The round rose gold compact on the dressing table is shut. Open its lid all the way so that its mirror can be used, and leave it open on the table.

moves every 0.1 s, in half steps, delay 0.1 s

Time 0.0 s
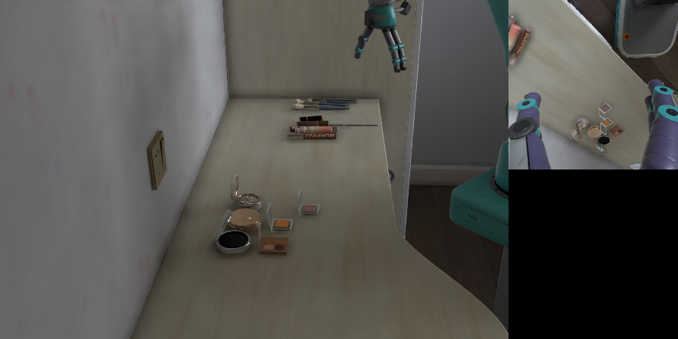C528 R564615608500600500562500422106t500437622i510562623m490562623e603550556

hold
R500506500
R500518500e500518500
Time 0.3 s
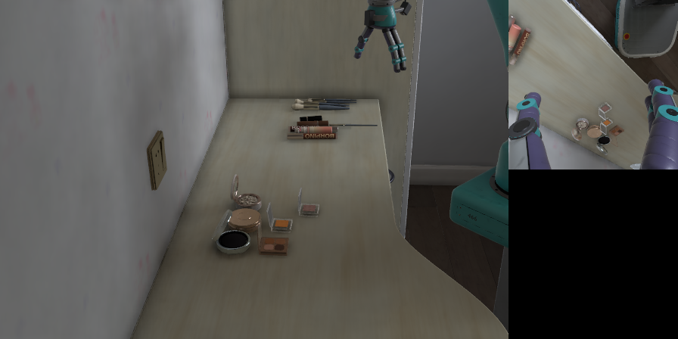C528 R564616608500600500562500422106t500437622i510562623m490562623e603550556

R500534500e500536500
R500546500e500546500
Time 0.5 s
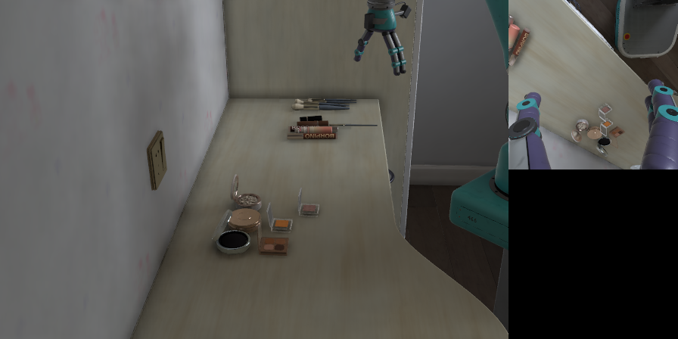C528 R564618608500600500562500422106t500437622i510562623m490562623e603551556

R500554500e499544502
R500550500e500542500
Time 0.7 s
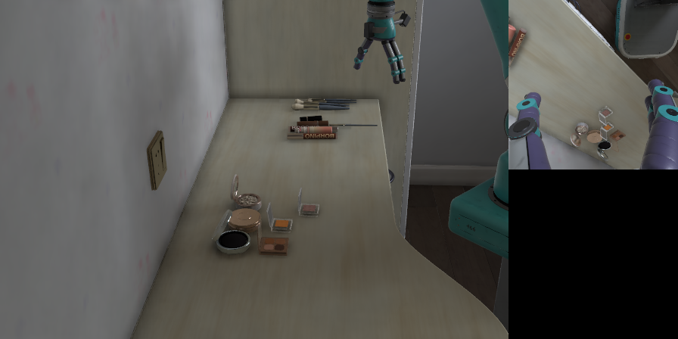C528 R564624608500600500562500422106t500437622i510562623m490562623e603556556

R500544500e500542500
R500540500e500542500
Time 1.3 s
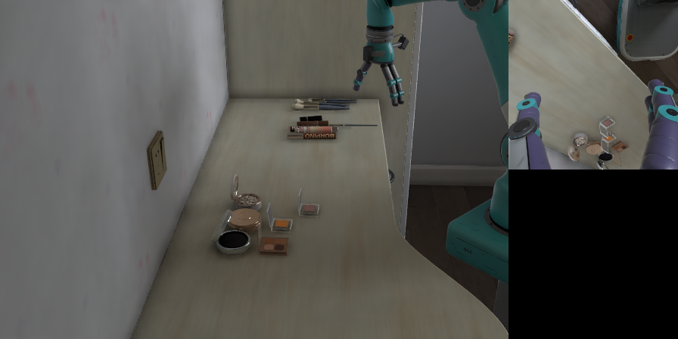C528 R564636608500600500562500422106t500437622i510562623m490562623e603569556

hold
hold
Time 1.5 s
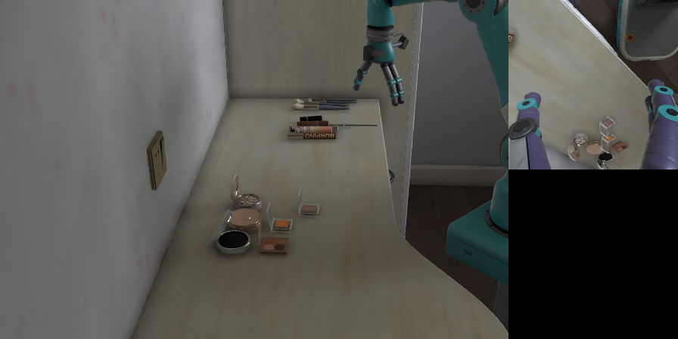C528 R564635608500600500562500422106t500437622i510562623m490562623e603570556

hold
R484506483498456504500t500506500i500494500m500494500
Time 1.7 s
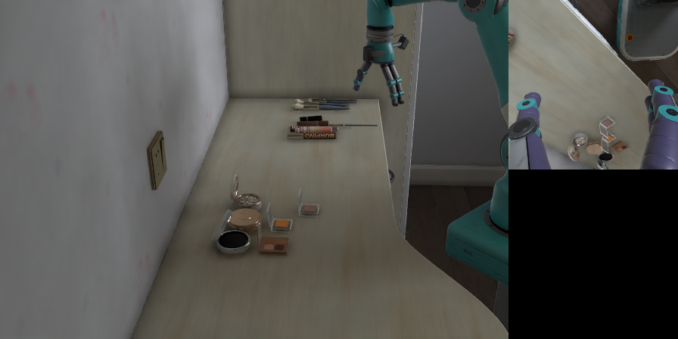C528 R564635608500600500562500422106t500437622i510562623m490562623e603570556

R468508467497412505500t500512500i500488500m500488500
R460508461498392508500t500511500i500489500m500489500
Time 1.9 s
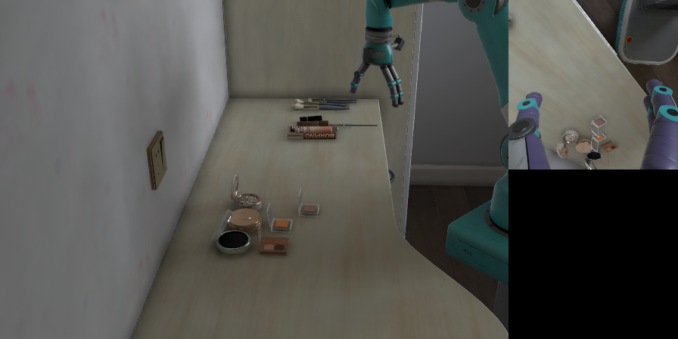C528 R562636606499600499577500436104t500440623i510559624m490559624e603569555

R460508461500390509500t500510499i500490499m500490499
R462508460501390512500t500507499i500497499m500497499
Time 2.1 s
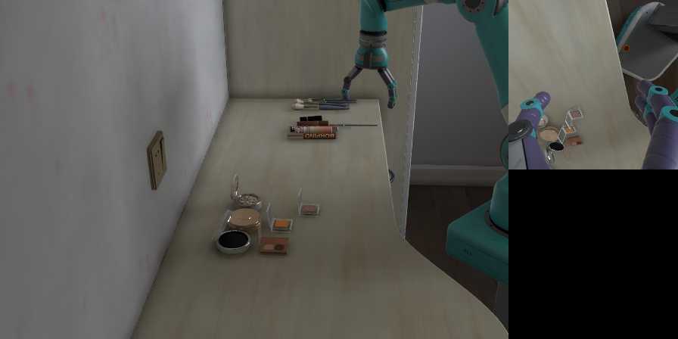C528 R557637602497600498596502471089t500448623i510551624m490551624e602569554

R462508460501390512500t500505500i500496500m500496500
R462508460503390511500t500498501i500497500m500497500
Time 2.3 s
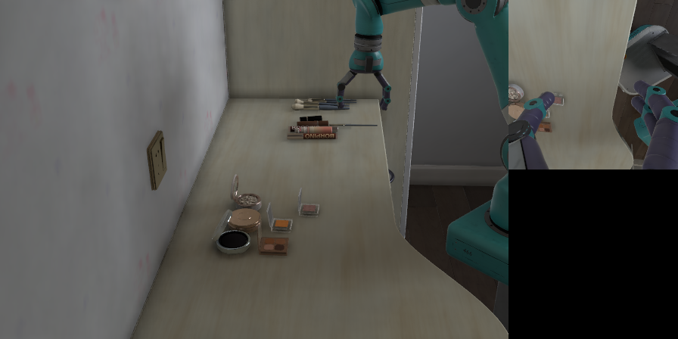C528 R553638597494600496599506511081t500452622i510548623m490548623e601569552

R460510461505390512500t500510502i500486501m500486501
R460508461506390514500t500502500i500498500m500498500
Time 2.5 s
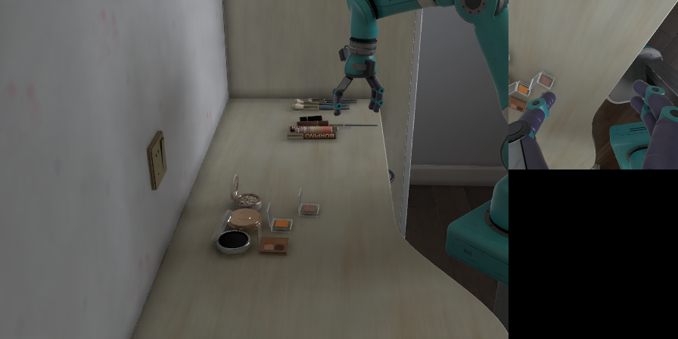C528 R549639593492600495587509549079t500452623i510546623m490546623e600569551

R462510460506392514500t500510500i500492500m500492500
R462508460508392515500t500497498i500505499m500505499
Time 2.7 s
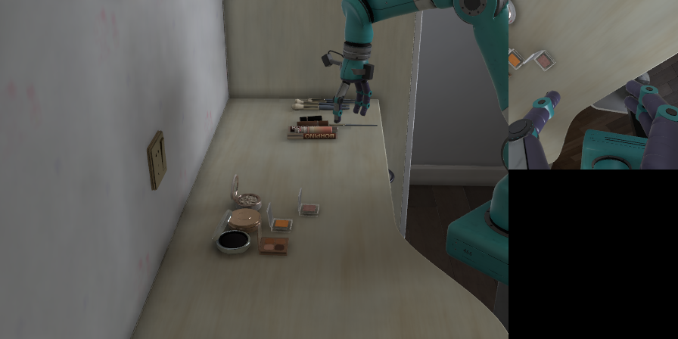C528 R545640589490599494560511579069t500457623i510541624m490541624e599569550

R461508462510392516500t500497499
R461508462511392517500
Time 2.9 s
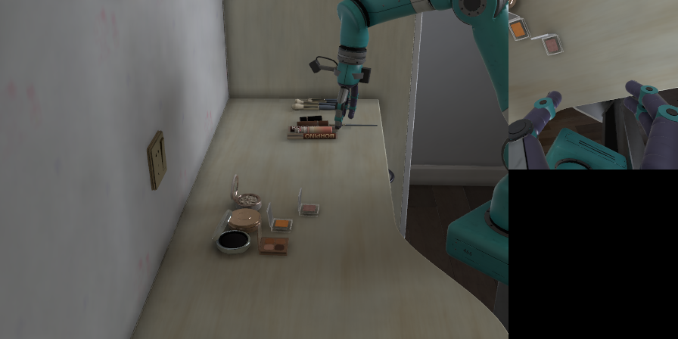C528 R541640585487599492525511596069t500458623i510541623m490541623e598569549

R461510462513392518500
R462508460515392519500t500499500i500501500m500501500
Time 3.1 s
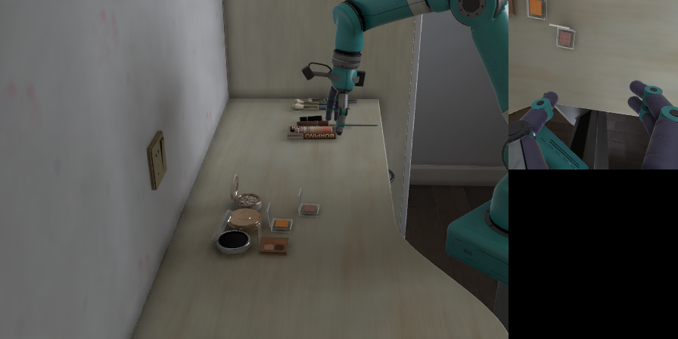C528 R537641580485598491485507599075t500455622i510544623m490544623e597569548

R462508460515392519500
R461508462517394520500
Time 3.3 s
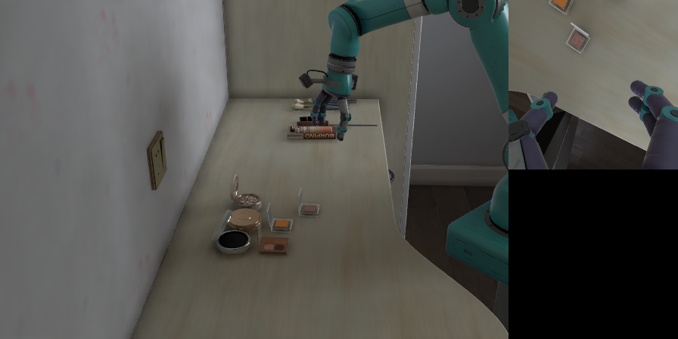C528 R533642576482598490449499586075t500455622i510545623m490545623e596569547

R460508461518394521500
R461508459521394520500
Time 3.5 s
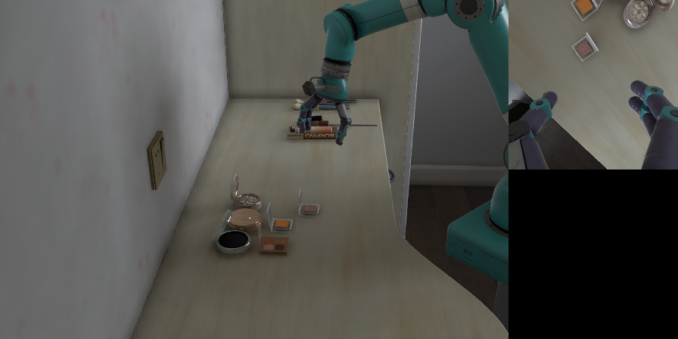C528 R529643573480597489426493567076t500455622i510545623m490545623e594569546

R462510460523394521500
R461510462525394522500
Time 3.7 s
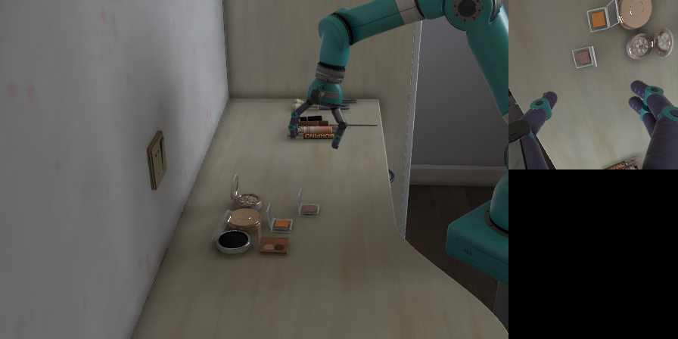C528 R524644568477597488405480524076t500455622i510545623m490545623e593570545

R461508462524394524500
R462508460526396523500
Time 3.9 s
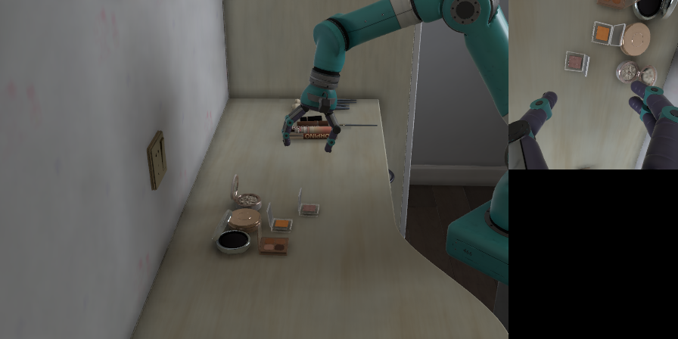C528 R520645564474596487405472485076t500455622i510545623m490545623e591570544

R462508460528396524500
R461510459530396525500
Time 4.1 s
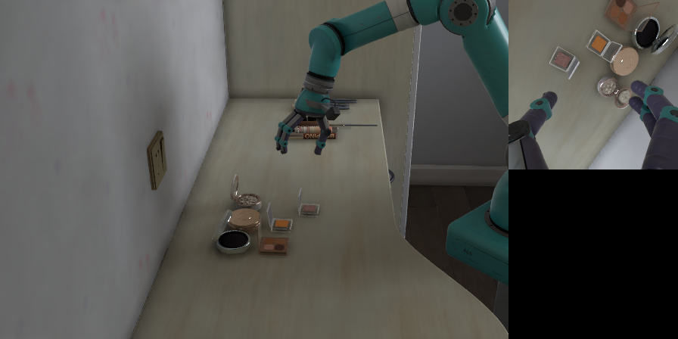C528 R516646559472595486420468448076t500455622i510545623m490545623e590571543

R460510463530398525500
R460516468533398524500
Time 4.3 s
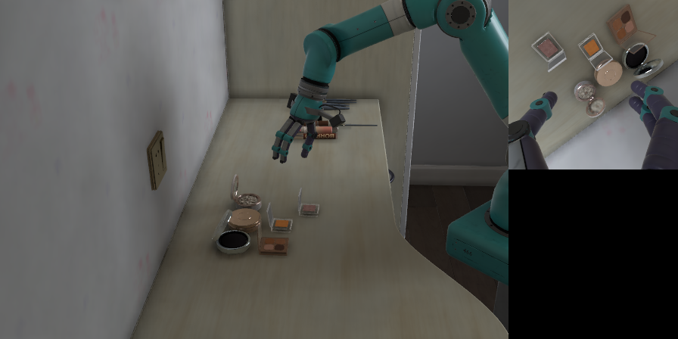C528 R512647555469594485448470420076t500455622i510545623m490545623e588572542

R459524474534400525500
R458536485533406524500
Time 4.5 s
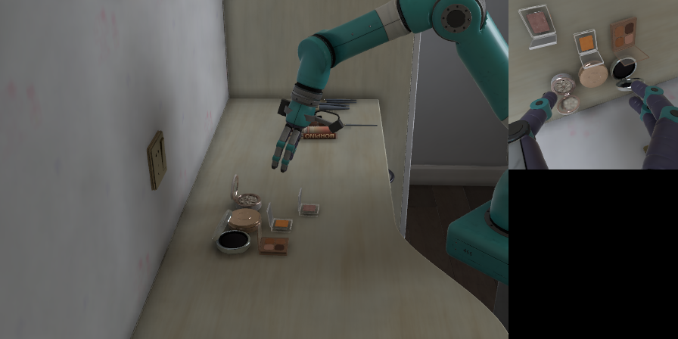C528 R508649552467593484484478404076t500455622i510545623m490545623e585573541

R457548496529420522500
R455558504518450514500
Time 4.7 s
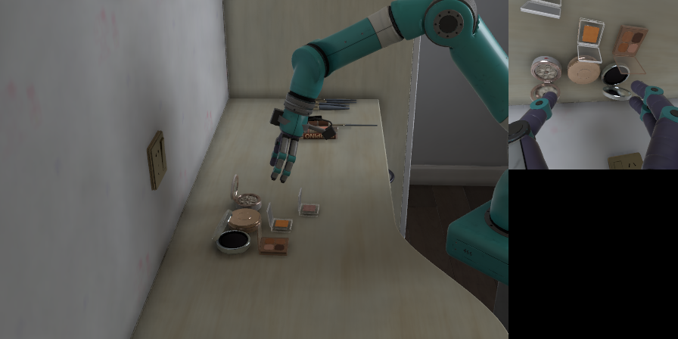C528 R503653551464592483518489402076t500455622i510545623m490545623e582575541

R458558507
R472538506
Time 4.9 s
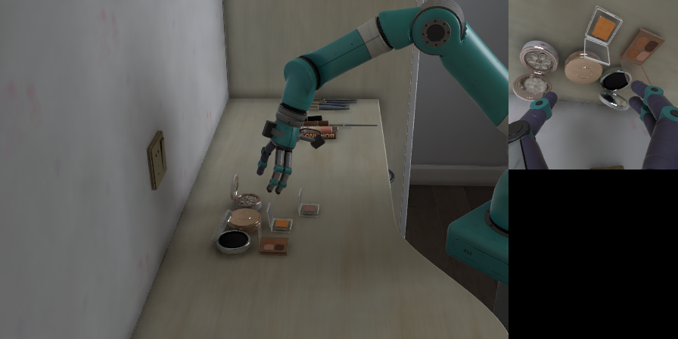C528 R498659551464592483532495405076t500455622i510545623m490545623e577579542

R490514502
hold
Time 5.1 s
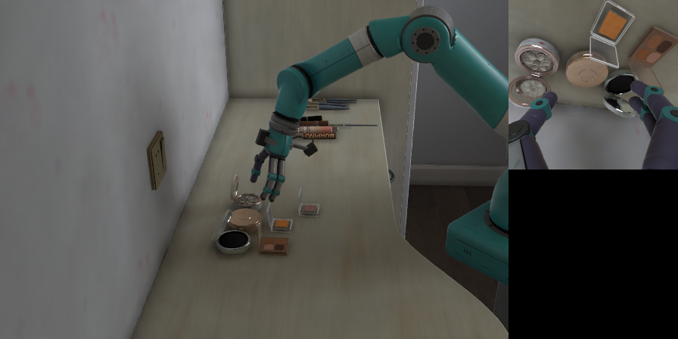C528 R496663552464591483532495405076t500455622i510545623m490545623e574583543

hold
R481522497
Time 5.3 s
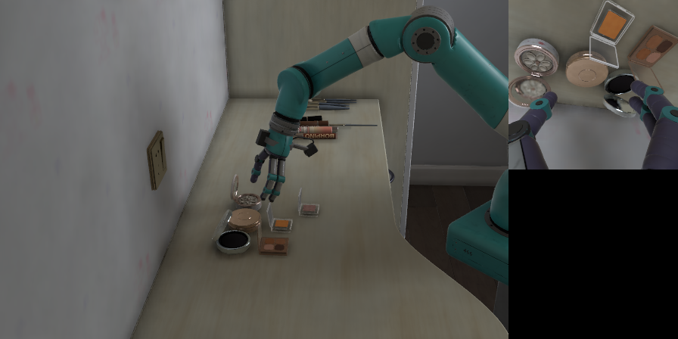C528 R496663551463591483532495405076t500455622i510545623m490545623e574583543

R463542494
R459552492
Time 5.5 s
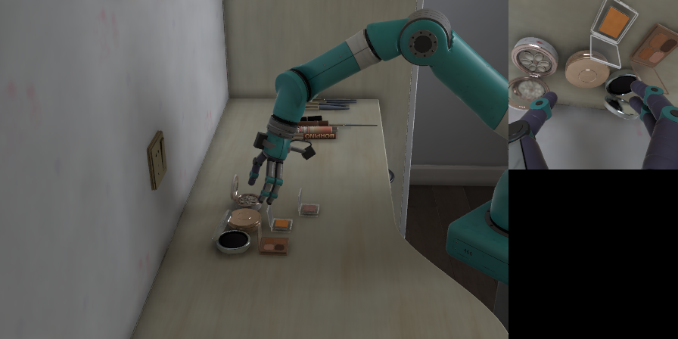C528 R493666551463591483532495405076t500455622i510545623m490545623e572584543

R465548493501500503500
R475542496
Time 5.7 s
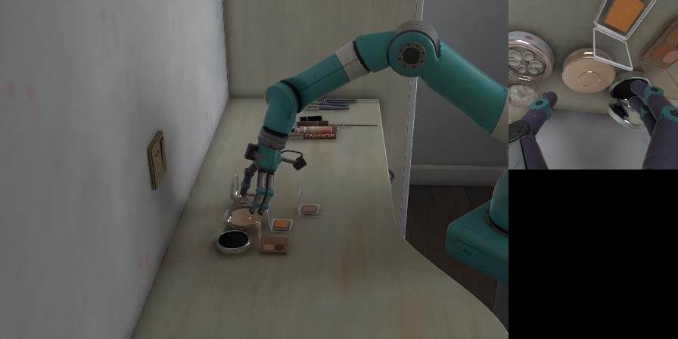C528 R489671550464591483532495405076t500455622i510545623m490545623e568589544

R485536499
R494532499
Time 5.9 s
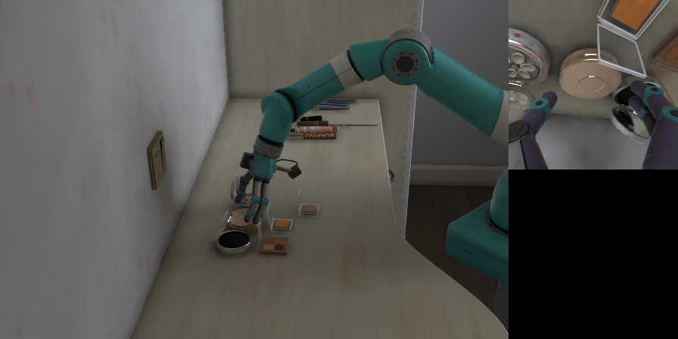C528 R487675550463591483532495405076t500455622i510545623m490545623e565593544

R498526499
R500518500
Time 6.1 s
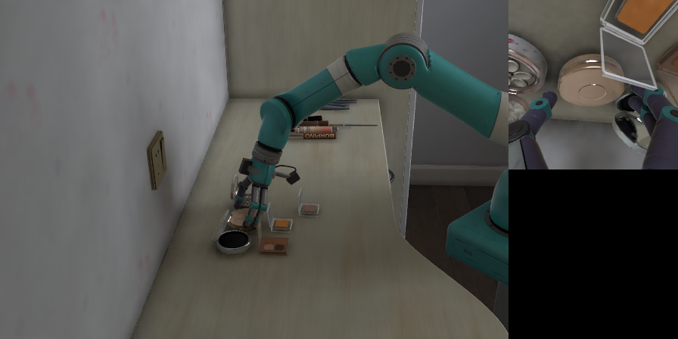C528 R486678550463591483532495405076t500455622i510545623m490545623e564595544

R500506500
hold
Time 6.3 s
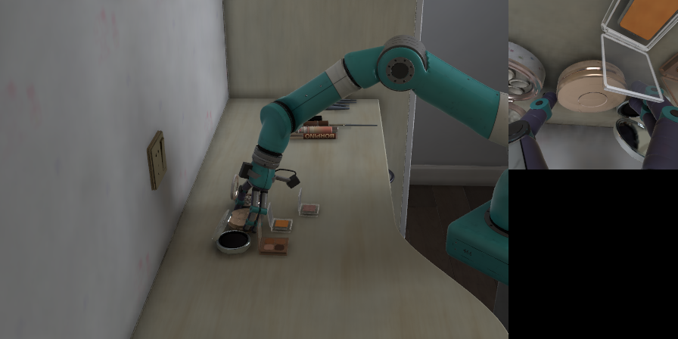C528 R486680550462591483532495405076t500455622i510545623m490545623e563596544

Rt500505500i500495500m500495500
Rt500513500i500487500m500487500
Rt500512500
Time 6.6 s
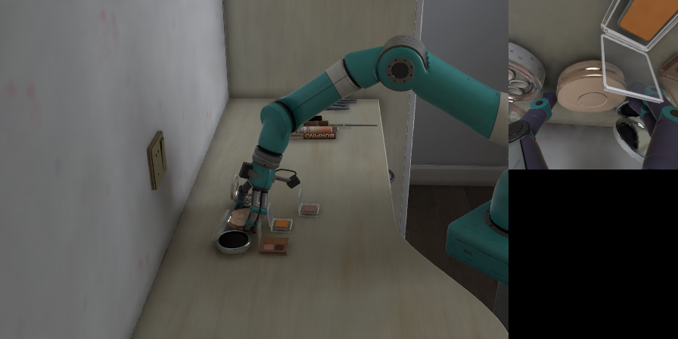C528 R486680550462591483532496405074t500455622i510544623m490544623e563596544

Rt500501500i500499500m500495500
Rt500499500i500498500m500499500
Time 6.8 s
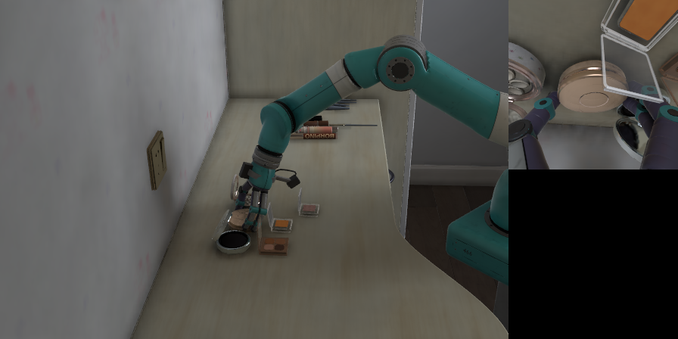C528 R486680550462591483532496405065t500459623i510540623m490538623e563596544

Rt500504500i500495500m500497500
Rt500509500i500492500m500494500
hold
Rt500511500i500491500m500492500
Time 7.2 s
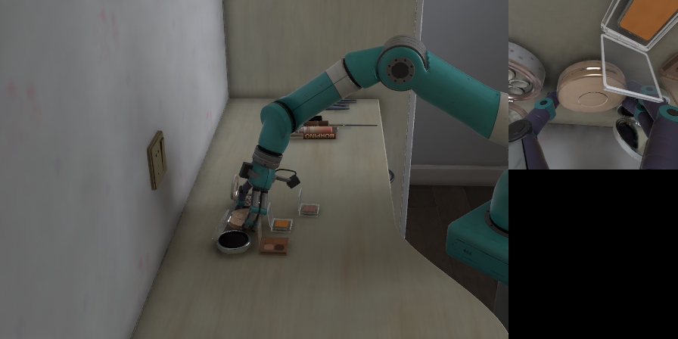C528 R486680550462591483532496405064t500459623i510539623m490537623e563596544

hold
Rt500511499
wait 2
R500472500
R500444500
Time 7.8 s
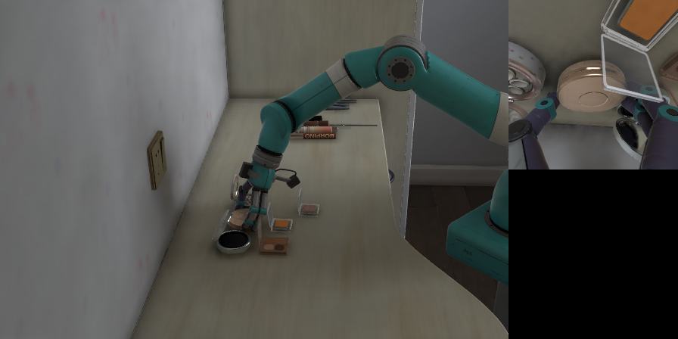C528 R486680550463591483532495405064t500459622i510539623m490537623e563596544

R500430500
R504432497
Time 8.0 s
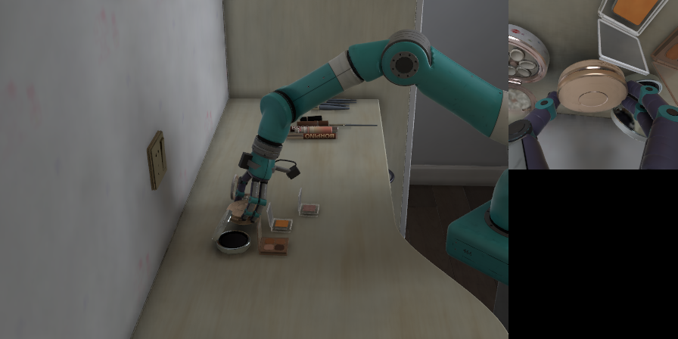C528 R486672550462591483532496405064t500460622i510539623m490537623e565594544

R512444486498508499500
R526460473498516499500
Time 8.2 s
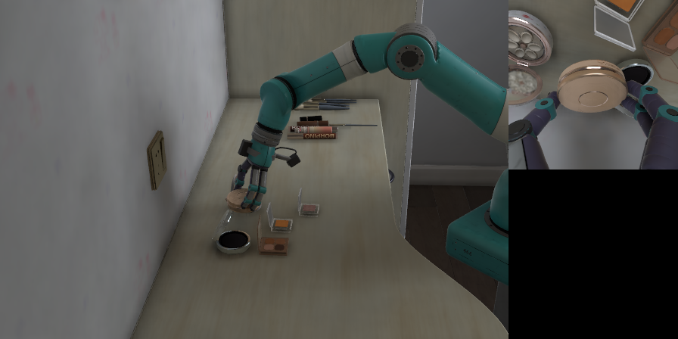C528 R487667550462591483532496405064t500460622i510539623m490537623e567591543

R541476456500524500500
R552490444501532498500
